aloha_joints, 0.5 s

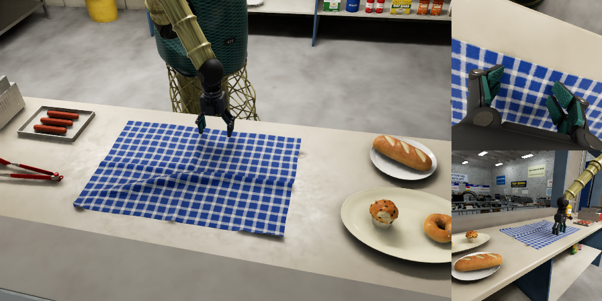R joints 152 18 0 114 -26 -39 56, 663 -338 36, 1 0 -100, 71 71 0, 90. Torso joints 549. Camera 1691 -840 940, -67 35 -66, 51 86 -6
[2.654, 0.321, -0.005, 1.990, -0.453, -0.685, 0.982, 0.80, 0.549]

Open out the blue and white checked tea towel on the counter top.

[2.621, 0.314, -0.019, 2.012, -0.460, -0.628, 0.985, 0.80, 0.550]
